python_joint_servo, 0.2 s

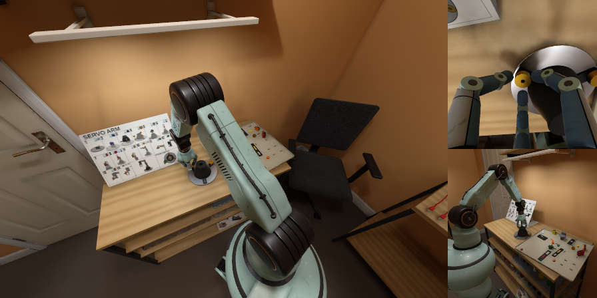R joints 10 43 98 1 33 140, 505 -91 847, 0 -1 -100, -87 -49 0, 31, tips 0 -24 146, 20 12 147, -20 12 146. Torso joints 302. Base. Head -48 48. Camera 23 151 1553, 45 -50 -74, -74 -67 0
arm.servo_j([0.170, 0.755, 1.708, 0.020, 0.573, 2.444])
arm.gripper.move(0.031)
arm.move_thumb(0.000, -0.024, 0.146)
arm.move_index(0.020, 0.012, 0.147)
arm.move_middle(-0.020, 0.012, 0.146)
torso.move(0.302)
base.move(0.000, 0.000, 0.000)
head.move(-0.839, 0.839)

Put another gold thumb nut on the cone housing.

arm.servo_j([0.170, 0.742, 1.711, 0.021, 0.582, 2.364])
